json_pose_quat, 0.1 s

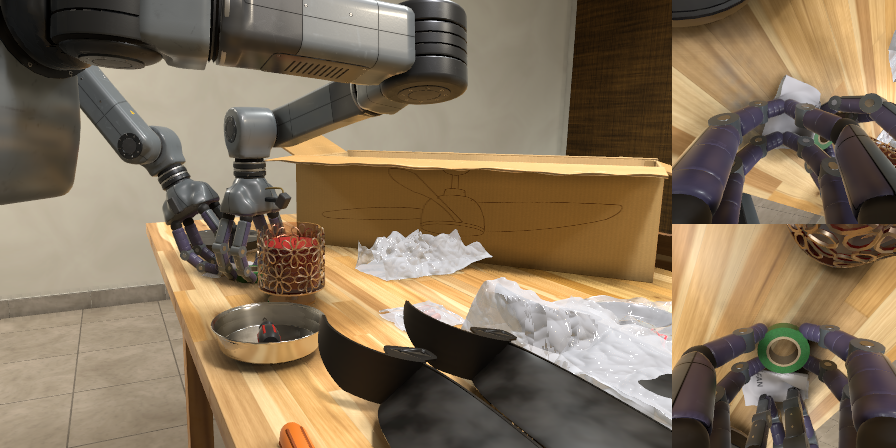R 500 -122 18, -1 -1 -100, -98 21 0, 35, tips 23 -27 175, 22 27 175, -22 31 175, -22 -32 175. L 526 -36 19, 7 -50 -86, 9 -86 51, 0, tips 22 7 176, 22 -7 176, -22 -8 175, -22 5 175. Camera -379 -660 296, 91 38 -18, 39 -92 0
{"right": {"position": [0.500, -0.122, 0.018], "rotation": [0.005, 0.627, -0.779, 0.001], "gripper": 0.035, "thumb": [0.023, -0.027, 0.175], "index": [0.022, 0.027, 0.175], "middle": [-0.022, 0.031, 0.175], "ring": [-0.022, -0.032, 0.175]}, "left": {"position": [0.526, -0.036, 0.019], "rotation": [0.262, 0.963, 0.053, 0.021], "gripper": 0.000, "thumb": [0.022, 0.007, 0.176], "index": [0.022, -0.007, 0.176], "middle": [-0.022, -0.008, 0.175], "ring": [-0.022, 0.005, 0.175]}}

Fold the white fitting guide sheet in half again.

{"right": {"position": [0.504, -0.128, 0.020], "rotation": [0.005, 0.641, -0.768, 0.001], "gripper": 0.019, "thumb": [0.022, -0.014, 0.171], "index": [0.022, 0.007, 0.169], "middle": [-0.022, 0.009, 0.169], "ring": [-0.022, -0.010, 0.169]}, "left": {"position": [0.527, -0.035, 0.016], "thumb": [0.022, -0.008, 0.169], "index": [0.022, 0.016, 0.165], "middle": [-0.022, 0.010, 0.165], "ring": [-0.022, -0.016, 0.164]}}
